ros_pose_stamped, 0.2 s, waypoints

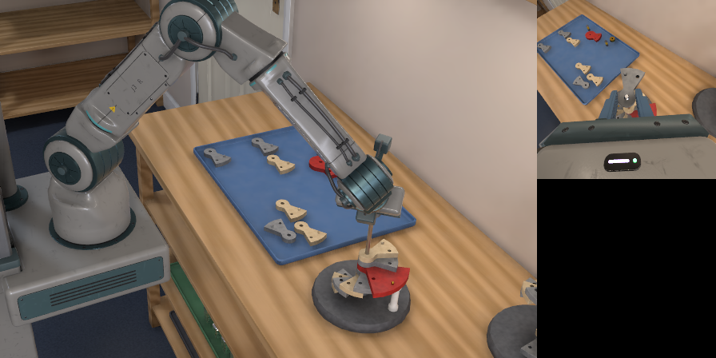R 514 -276 230, 50 51 -70, 72 -70 1, 31. Base. Camera -186 -1152 1024, 40 73 -56, 89 -46 3
pose: {position: {x: 0.5138, y: -0.2757, z: 0.2297}, orientation: {x: -0.848, y: -0.362, z: -0.359, w: 0.145}}
gripper: {position: 0.0305}
base: {forward: 0.0000, left: 0.0000, turn_left: 0.000}

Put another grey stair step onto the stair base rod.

pose: {position: {x: 0.5135, y: -0.2761, z: 0.1974}, orientation: {x: -0.851, y: -0.360, z: -0.352, w: 0.148}}
gripper: {position: 0.0212}
